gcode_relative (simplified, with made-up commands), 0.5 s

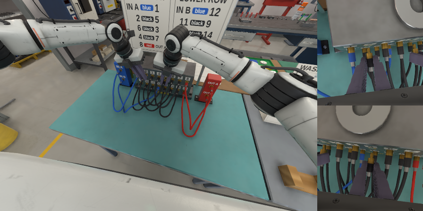R 595 62 991, 31 16 -94, -11 -97 -21, 15. L 615 186 993, 26 -26 -93, -10 -96 24, 15. Base. Head 10 52. Camera 144 13 1366, 61 11 -79, 17 -98 0

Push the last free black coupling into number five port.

T1 G91 G1 X0.0 Y0.0 Z0.0 A0.0 B0.0 C0.0 S0.0
T2 G91 G1 X4.5 Y-0.6 Z-0.3 A0.0 B0.0 C0.0 S0.0
